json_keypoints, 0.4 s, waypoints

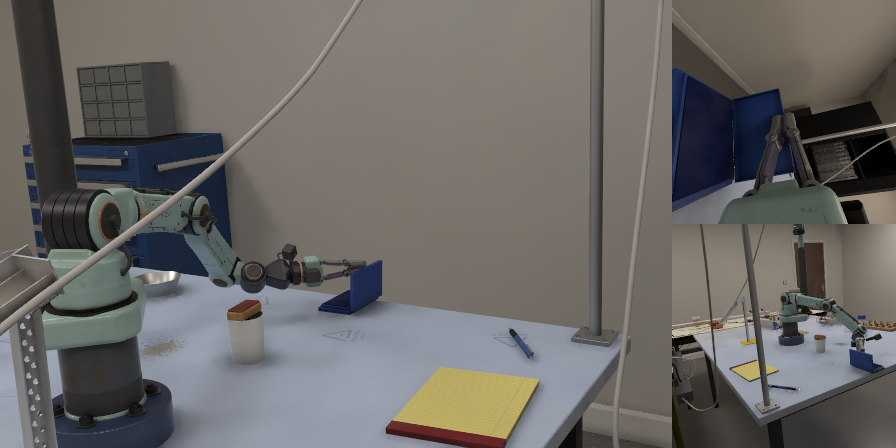R 433 411 831, 100 4 -2, 2 -1 100, 1. Camera 141 -987 1211, 18 96 -20, 98 -19 -6
{"arm": {"points": [313.1, 406.5, 833.3, 432.8, 411.5, 820.8, 433.2, 411.3, 841.4]}}

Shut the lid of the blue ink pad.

{"arm": {"points": [312.9, 406.8, 832.6, 432.6, 412.1, 810.3, 433.0, 411.5, 852.5]}}
